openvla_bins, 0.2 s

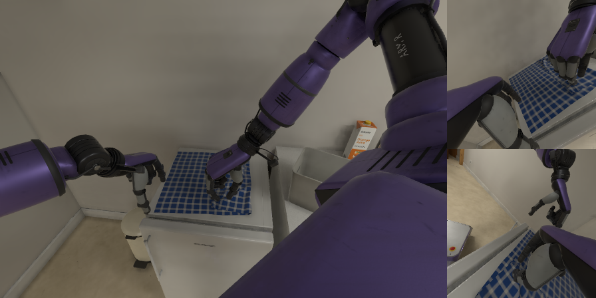R -1 202 871, 0 82 57, -99 10 -14, 10, tips 27 57 216, 28 109 218, 11 76 127, -17 71 114, -37 68 103. L -279 174 823, 13 82 56, -11 57 -81, 96, tips 26 1 218, 26 -165 220, 11 -76 130, -17 -71 116, -37 -69 104. Head -38 34. Camera 726, 1 -82 -57

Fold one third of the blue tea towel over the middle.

127 139 131 129 124 125 10 128 133 127 129 125 127 128 128 126 128 128 127 128 128 127 124 129 127 128 128 128 145 128 128 128 128 128 128 128 128 128 128 128 128 128 128 128 128 128
